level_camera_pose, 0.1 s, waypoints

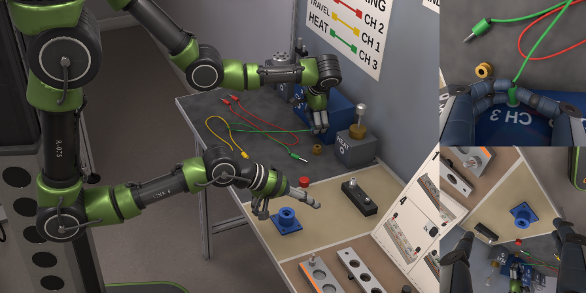R 135 879 921, 38 87 32, -91 31 27, 126, tips 0 -75 146, 12 74 147, -12 74 147. L 271 951 1328, 3 99 -14, -26 14 96, 5, tips 0 11 127, 12 -10 131, -12 -11 131. Base. Camera 989, -1 60 80, 100 2 0
R534720480538587532409531527126t500500500i500500500m500500500 L568738582503599486474514596005t500500500i500500500m500500500 B500500500

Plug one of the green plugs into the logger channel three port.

R534719480539587532409531528126 L568737582503599486475514596000t500487491i500513492m500513492 B500499500
